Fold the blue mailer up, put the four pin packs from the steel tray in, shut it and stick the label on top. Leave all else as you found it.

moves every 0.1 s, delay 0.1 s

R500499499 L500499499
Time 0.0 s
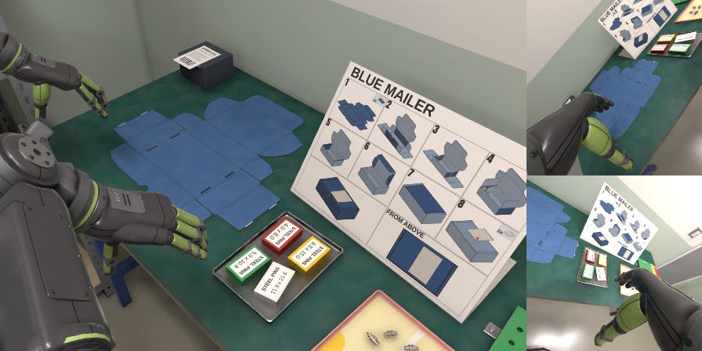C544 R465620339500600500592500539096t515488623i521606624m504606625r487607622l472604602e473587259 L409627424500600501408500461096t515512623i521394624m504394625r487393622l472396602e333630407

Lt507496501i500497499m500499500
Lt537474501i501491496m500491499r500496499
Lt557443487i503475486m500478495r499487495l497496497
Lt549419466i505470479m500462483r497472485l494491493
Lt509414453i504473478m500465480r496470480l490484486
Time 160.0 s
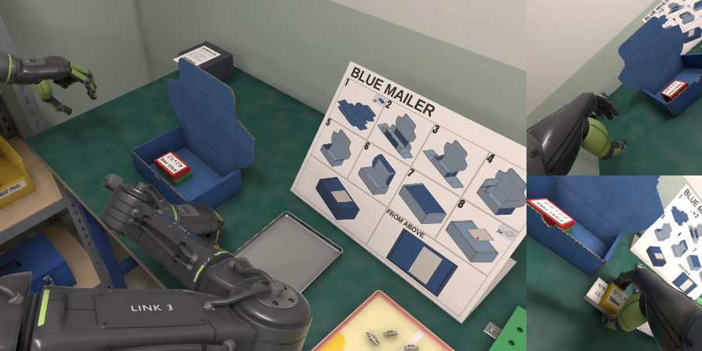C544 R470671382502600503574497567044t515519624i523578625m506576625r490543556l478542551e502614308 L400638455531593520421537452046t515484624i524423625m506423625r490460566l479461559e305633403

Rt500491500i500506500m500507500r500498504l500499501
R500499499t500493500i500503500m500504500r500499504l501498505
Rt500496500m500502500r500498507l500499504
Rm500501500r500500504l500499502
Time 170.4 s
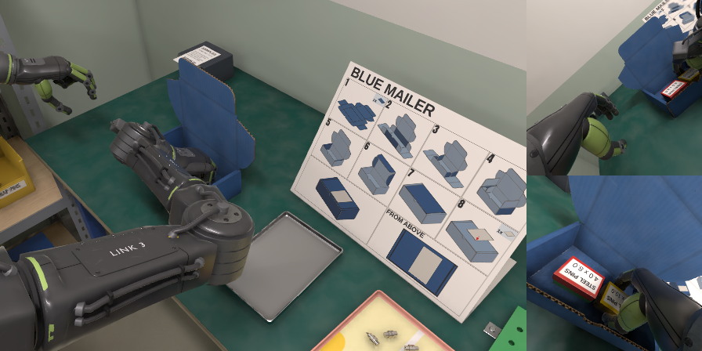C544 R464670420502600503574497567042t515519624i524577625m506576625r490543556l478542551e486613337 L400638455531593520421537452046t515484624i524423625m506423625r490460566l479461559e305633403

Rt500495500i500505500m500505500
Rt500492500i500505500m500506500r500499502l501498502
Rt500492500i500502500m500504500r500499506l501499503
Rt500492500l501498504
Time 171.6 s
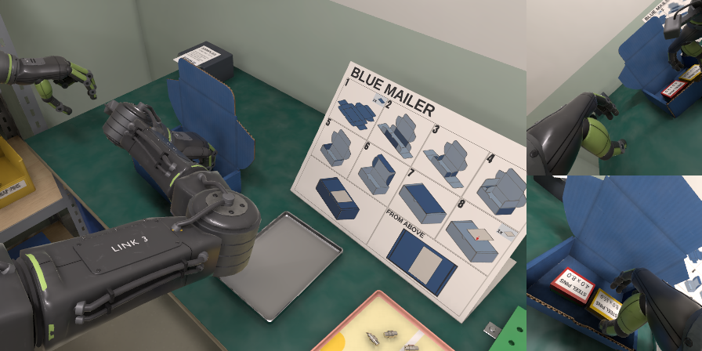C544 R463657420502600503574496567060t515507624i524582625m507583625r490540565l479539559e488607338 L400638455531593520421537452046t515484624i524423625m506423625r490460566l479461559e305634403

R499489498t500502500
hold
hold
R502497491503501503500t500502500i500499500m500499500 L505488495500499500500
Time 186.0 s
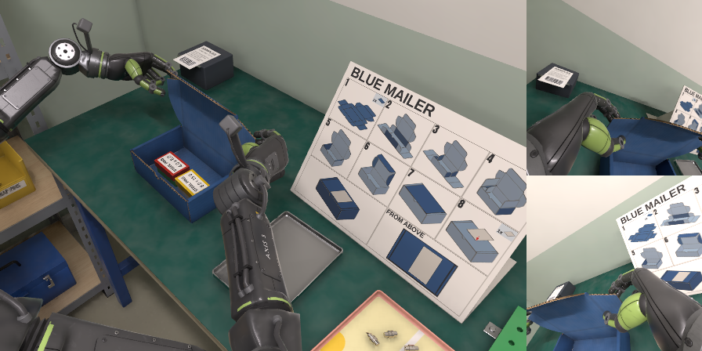C544 R496636416457542580588500547029t515524624i524568626m506568625r490540566l479539559e501620290 L447637467577544453448500415029t516476624i523433625m506432625r490460566l479461560e351638413

Rt500504500i500495500m500495500 Lt499496500i500504500m500505500
Ri500495500m500495500 Lt499496500i500505500m500505500
Rt500504500i500494500m500495500 Lt500496500i500505500m500505500
Rt499504500i500494500m500495500 Lt500495500i500505500m500505500
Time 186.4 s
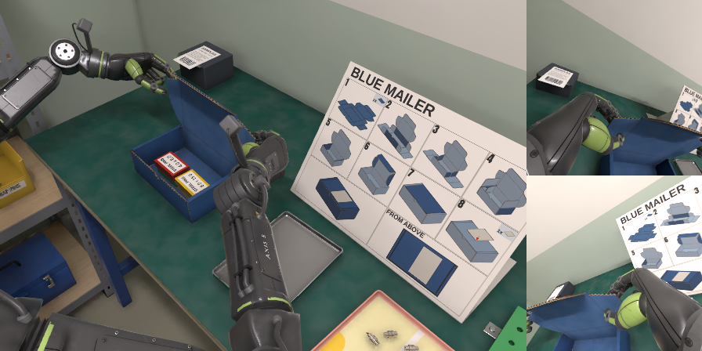C544 R496636416457542580588500547020t516527624i524562626m506562625r490540566l479539559e501620290 L447637467577544453448500415020t515472624i524438625m506437625r490460566l479461560e351638413

Rt499504500i500494500m500495500 Lt500495500i500505500m500505500
R499498499t500504500i500494500m500495500 Lt500495500i500505500m500505500
Rt500504500i500494500m500494500 L499498499t500495500i500505500m500505500
Rt500505500i500494500m500494500 Lt500495500i500506500m500506500
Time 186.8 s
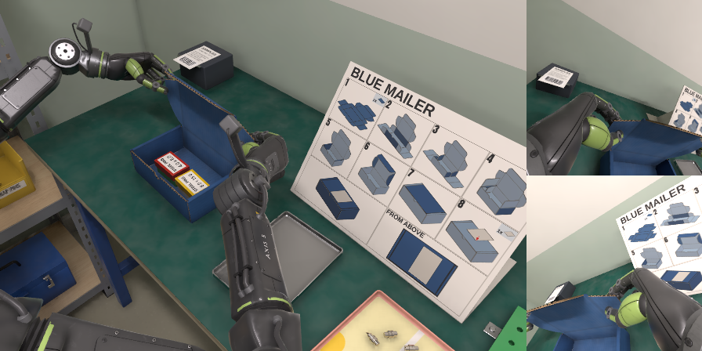C544 R496636416457542580588500547009t515532624i524555626m506556626r490540566l479539559e501620290 L447637467577544453448501415008t515466624i524444626m507443626r490460566l479461560e351638413

Rt500505500 Lt500495500i500505500m500500499
Rt500505500m500499499 Lt500495500
Rt500501500i500497499m500498499 Lt500498499m500503499
R494499497500503500500t501506498i499495498m499495498r500500499l500500499e498505500 L497500495500496500500t501493497i499505498m499507499r500500499l500500499
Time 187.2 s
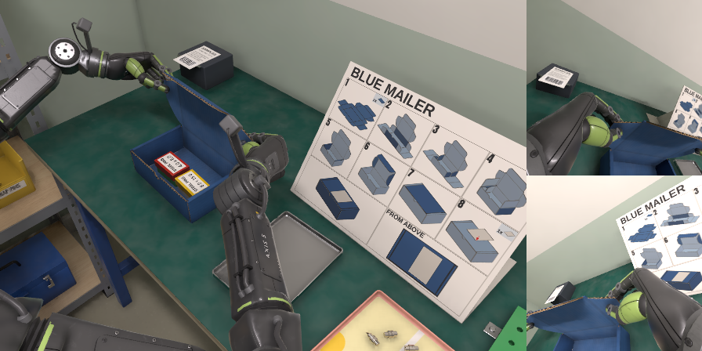C544 R496636416457542580588500547001t515536625i524551626m507553626r490540566l479539559e501620290 L447636467577544453448501415001t515462625i524447626m507444625r490460566l479461560e351638413

R488500492500511500500t501511496i498493497m499492497r500500497l500500498e490518499 L492500489500489500500t501488495i498508496m499509497r500500497l500500497
R482500488500517499500t502514495i497493497m499492496l500500497e483527502 L488501483500483500500t502486495l501500497
R480500488500519499500r500500497 L488501481500481500500r500500497
R480501491501519500500i498494498r500500497l501500497 L491502480500482499500r500500497l501499497
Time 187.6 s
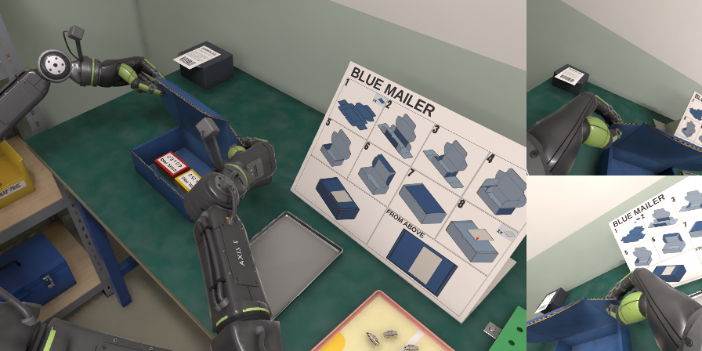C544 R491636412472543586595500531000t514537624i523549625m506552626r490540564l479539557e498626290 L444637463584544468464501407000t514461624i524450625m506446626r490460563l479461557e345643407

R480502494501519501500m499491495r500500497 L494503479500482499500m499509496
R479503497500519501500m499490495r500500497l501501498 L497504478499482499500t503488496i498506498r500500497l500500498
R478504499500518500500t503511496i498493497r500500497l500500498e473524530 L498505478499481500500r500499497l500500498
R478505501500518500500e471521532 L500506478500481500500e518518460
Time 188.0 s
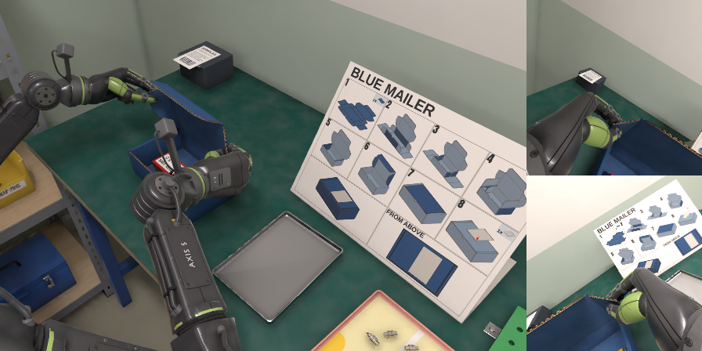C544 R485637409497542591600500503000t515538624i523550626m506552625r490540560l479540554e488638296 L441638457590543492491501400000t515461624i524448625m506447625r490460560l479460554e344653393

R479506503500519500500i498492497m500493497r500501498l500501498e468518534 L502506479500482500500e516513464
R480506504500518500500e468514533 L504506481499483500500i498508497m500507497r500499498l500499499e517509467
R481506505500516501500t501513495r500501498l500501499 L505507483499484500500e517506472
R484506507499513501500 L506506485499487500500e514504477
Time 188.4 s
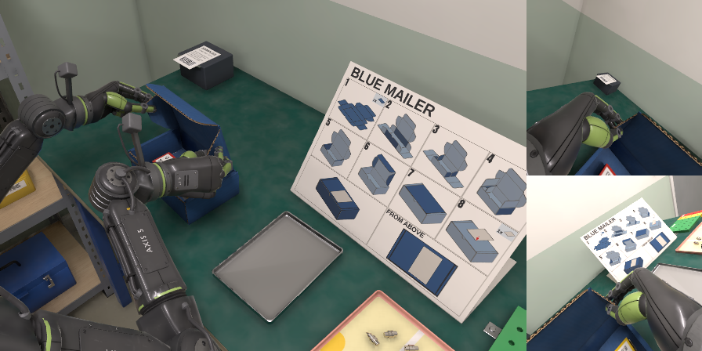C544 R479638409522541588597499476000t516537624i524552626m506551626r490541558l479540552e476645309 L440639450589543517518501402000t516462624i524447626m506448625r490459557l479460552e351659377

R485506507499510500500 L507506487499490501500t499487495m499505497r499499499l500499499e514502481
R486508505499506500500t499513496r499501499l500501499 L505508488499493501500e505502487
R486513501 L500512488e490502496
R487517498 L497516489e479502503
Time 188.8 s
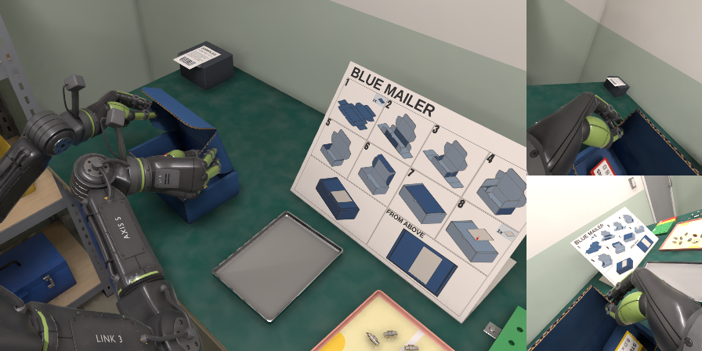C544 R475640410536540584592499461001t517537624i525554627m506552626r490542556l478541551e467647318 L440641446585542531533501406000t517462624i525446626m506448625r490458556l478459551e355660369

R488519498 L497518491e476501506
R490519499 L498518492e479500505
R492518500 L499518494499502501500e483500503
R494515502t499512496i496486495r500501500 L501515496499503501500t499493498i498506498m500502499e485499506
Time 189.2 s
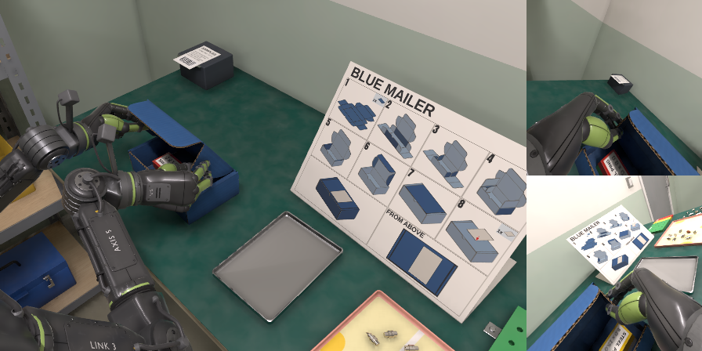C544 R471646407536540584592499461002t516537624i525555627m506552626r490542556l478541551e465650315 L437646443585542531533502406001t516462624i525445626m506448625r490458556l478458551e346661370

L502510499499505501500t501500500i500501500m500499500e485497513
L502505501499506501500t500502500i500498500m500498500e486496516
L501503502499505501500t500504500i500496500m500496500e490497512
L500501500t500501500i499501499m500499500
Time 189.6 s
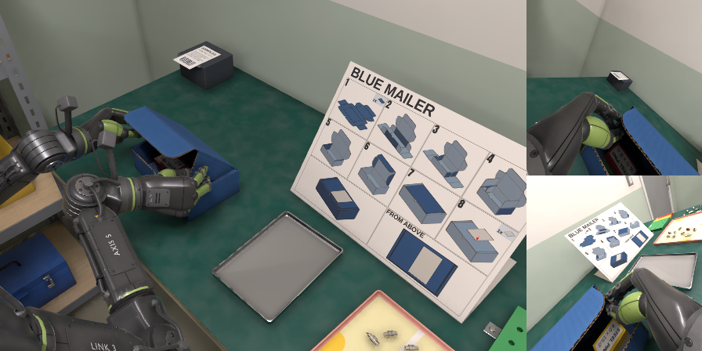C544 R470648407535541584592499462001t515536624i525554627m506552626r490543556l478541551e464651314 L437649443587543526528501404006t517465625i526441627m506447625r490458556l478458551e340660374

L499500497t500502500i499500499m500497500
R498501501 L495500494500503500500t499503500i499494499m500493500r500502503l500501503
Rt501512496i496485494m500493496 L489501491500507500500i499496498r500502506
L488500492500507500500i498499498r500500505l501503504
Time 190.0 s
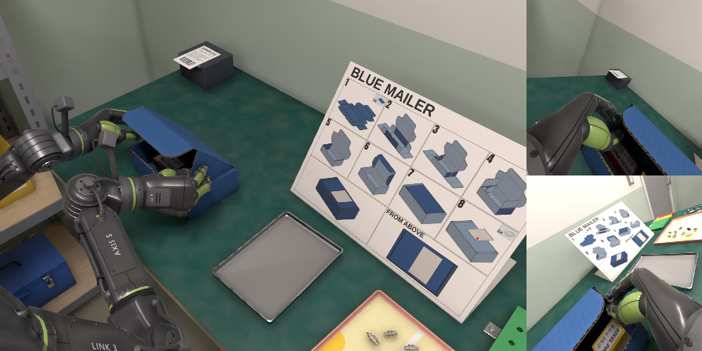C544 R470649407535541584593499462001t514537624i525553627m506551626r490543556l478541551e464651314 L435650442587543523524501403015t516468625i525434627m506441625r490459558l478459553e337659375

L493500495i498503498m500498501r500500503l501501504
Rt501513496m499495498 Lt499500500i498504498r500500502l501501504
Li499505498r500500502l500499503
Li499505499r500500502l500500502
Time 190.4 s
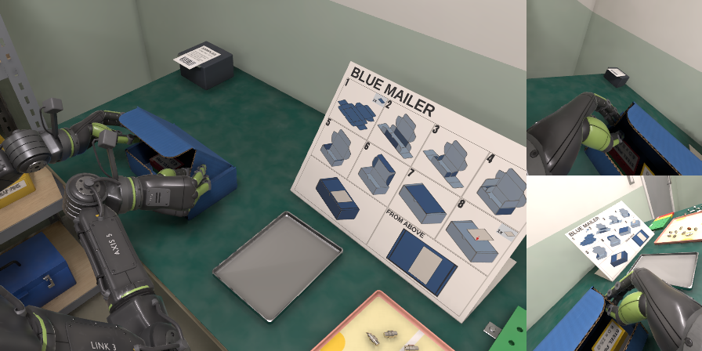C544 R470649407534541584593500462000t515536624i527552626m507550625r490543556l478541551e464651314 L433650440588543518520501402018t515469625i523434625m506437626r490460563l479461558e331658376

L500499499i500505499m500501499r500500502
Li500506500r500500502
L495499498500504500500
L487498497500510500500i500506499
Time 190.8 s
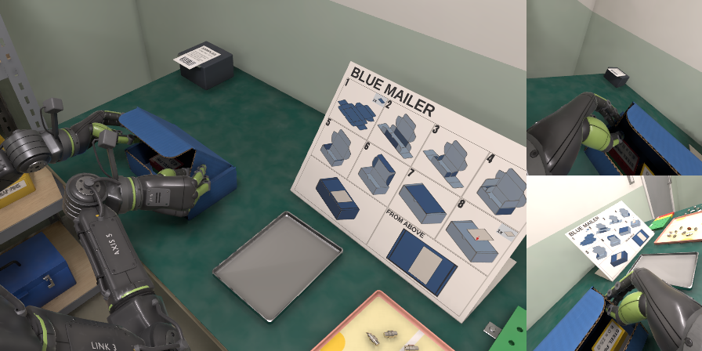C544 R470649407534541584593500462000t515536624i527552626m506550625r490543556l478541551e464651314 L433650440588543518519501402017t515469625i523436625m506438625r490460565l478461559e331658376

Rt501514495i494486494m500497498 L482496500500513502500e458479529
L483493506500512505500e464474536
L486493511500509507500i500502500e473472537
L487493514500508508500i500498501e478471535
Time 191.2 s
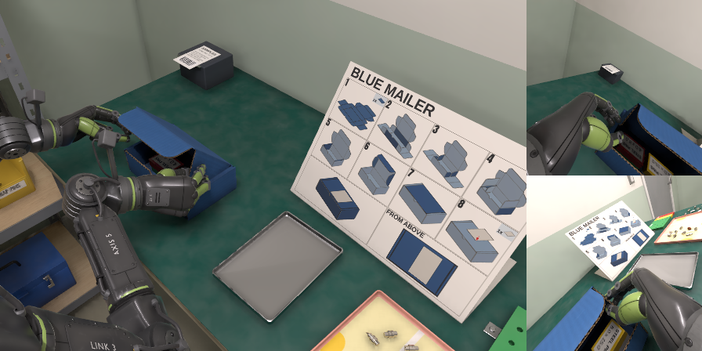C544 R470649407534542584593500462000t516536624i527551626m507550625r490543556l478541551e464651314 L426649441588547503503501400014t515469625i523441624m506438625r490460566l478461559e317651387

L490489512501509510500t500501500i500495501m500498500
L495481507502510512500
L500476503503511514500t500502500i500496501
L504474501504512515500i500498500m500499500
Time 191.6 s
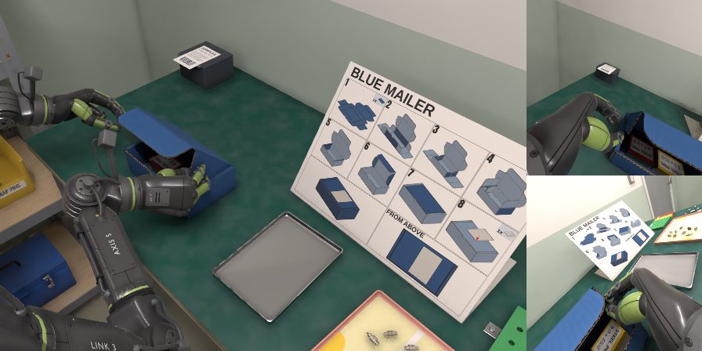C544 R470649407534542584593500462000t516536624i527551626m507550625r490543556l478541551e464651314 L422644445579561492489502401018t515470625i523437625m506436625r490460566l478461559e310638402

L508474499504512515500t500502500i500498500m500498500
L511476497504511515500
Rt502514495i493486494m499498499 L514478494504511515500t500502500i500498500m500498500
L516481492503512515500t500502500
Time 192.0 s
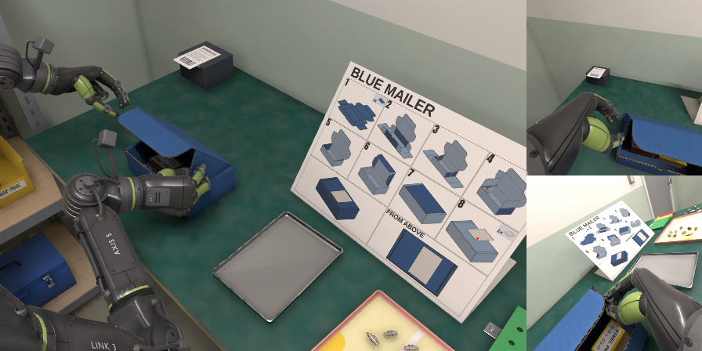C544 R470649408534542584593500462000t516536624i527551626m507550625r490543556l478541551e464651314 L426633444559579483469503405023t515472625i523434625m506434625r490460566l478461559e319625418

L518484491503512515500t500503500i500498500m500498500
L520486490504511514500t500502500
L521488489504511514500t500502500i500498500m500498500
L521490488503511515500
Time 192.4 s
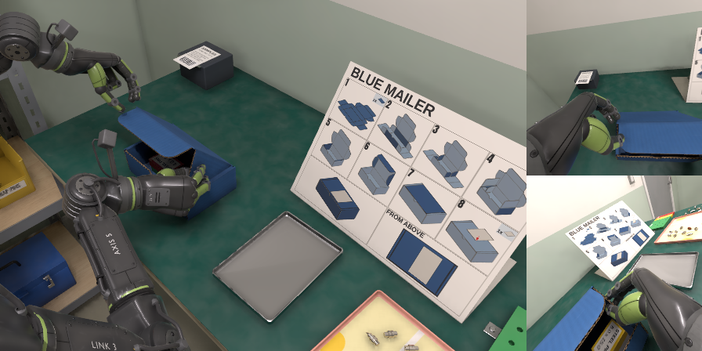C544 R470649408534542584593500463000t516536624i527552626m506550625r490543556l478541551e464651314 L433628440537590479453499412027t515474625i523432625m506432625r490460566l478461559e335619426

L521492487503511515500t500502500i500498500m500498500
L521493486504512514500
L521495485504512514500t500502500i500498500m500498500
L522498485504511514500
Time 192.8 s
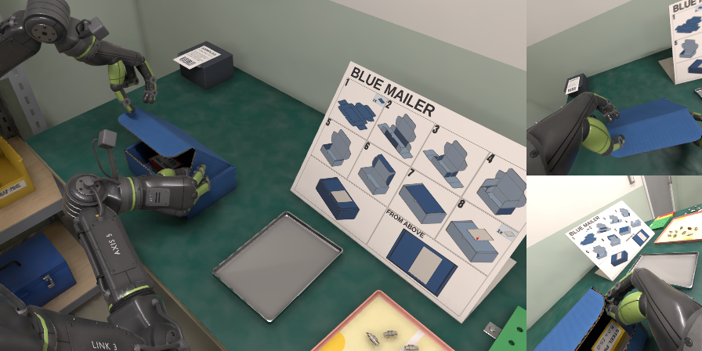C544 R470649408534542584593500463000t516536624i527552626m506550625r490543556l478541551e464651314 L440626436516597479441492420031t515476625i523430625m506430625r490460566l478461559e348614429

L521500485504511514500t501503500i500498500m500498500
L520502484504511514500i500498500
L516503486503510513500t500502500m500498500
L512503489502507510500
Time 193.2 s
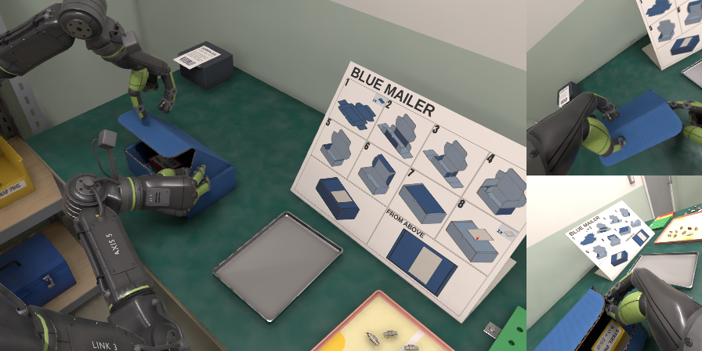C544 R470649408534542584593500463000t516536624i527552626m506550625r490543556l478541551e464651314 L448627430492598484431483430036t515479624i524428625m506428625r490460566l478461559e365608429

L506501493502504505500
L502500497501502502500
hold
L499499499
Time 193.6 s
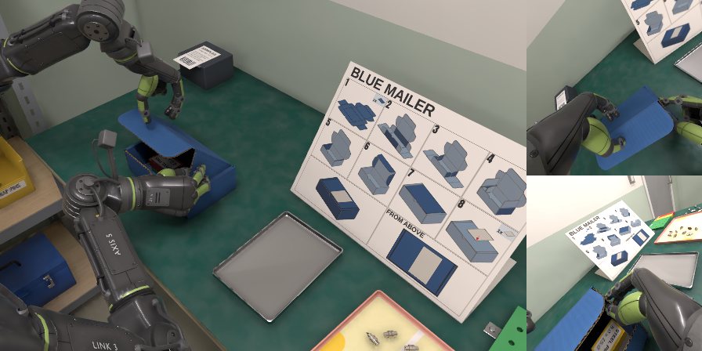C544 R470649407534542584593500463000t516536624i527552626m506550625r490543556l478541551e464651314 L451628428483598486429478433037t515479624i524428625m506427625r490460566l478461559e371605428

hold
L496503499500499500500
L491512500499497500500
R499500499500498500500t501507498i496493497m500499499 L489516500500497499500
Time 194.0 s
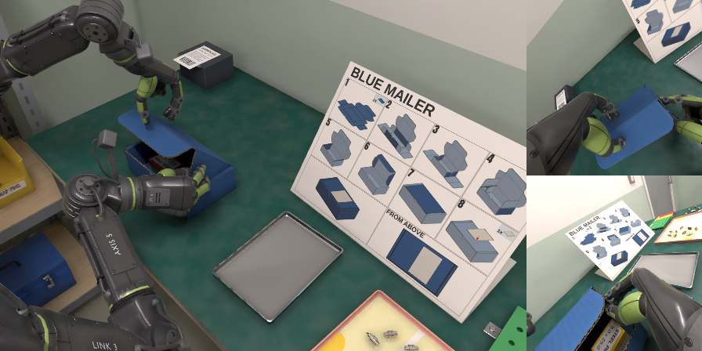C544 R470649407534542584593500463000t516536624i526551626m506550625r490543556l478541551e464651314 L450629428483598486429478433037t515479624i524428625m506427625r490460566l478461559e371605428

R499500498500496500500t500501500i500501500m500500501 L492514499503499497500
R498500498500494500500t500498500i500502500m500502500 L496509497504500497500
R499499497500494500500t500496500i501504500m500504500
R498498497500496500500t500499499i500500499m500501499
